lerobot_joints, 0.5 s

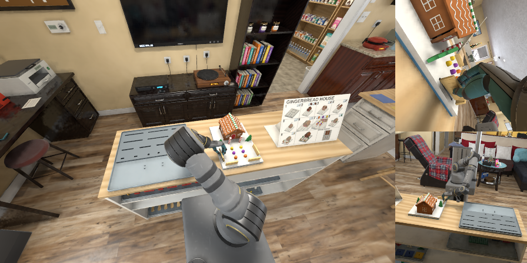R joints -47 50 -36 107 -25 67 112, 387 -58 894, -36 -34 -87, 7 -94 33, 2, tips 13 32 104, 20 46 105, 5 47 105. Torso joints 585. Base. Camera 16 146 1554, 64 -11 -76, -17 -98 0
{"j1.pos": -46.8, "j2.pos": 49.8, "j3.pos": -36.3, "j4.pos": 107.0, "j5.pos": -25.1, "j6.pos": 66.5, "j7.pos": 112.1, "grip.pos": 3, "thumb_x.pos": 12.5, "thumb_y.pos": 31.9, "thumb_z.pos": 104.5, "index_x.pos": 19.8, "index_y.pos": 46.5, "index_z.pos": 105.4, "middle_x.pos": 5.1, "middle_y.pos": 46.6, "middle_z.pos": 105.2, "t1.pos": 585.4, "forward.pos": 0.0, "left.pos": 0.0, "turn_left.pos": 0.0}

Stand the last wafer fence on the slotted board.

{"j1.pos": -39.1, "j2.pos": 41.6, "j3.pos": -34.8, "j4.pos": 110.0, "j5.pos": -20.7, "j6.pos": 59.1, "j7.pos": 103.4, "grip.pos": 0, "thumb_x.pos": 12.5, "thumb_y.pos": 44.9, "thumb_z.pos": 99.5, "index_x.pos": 18.3, "index_y.pos": 39.1, "index_z.pos": 102.6, "middle_x.pos": 5.2, "middle_y.pos": 39.9, "middle_z.pos": 102.1, "t1.pos": 585.4, "forward.pos": 0.0, "left.pos": 0.0, "turn_left.pos": 0.0}
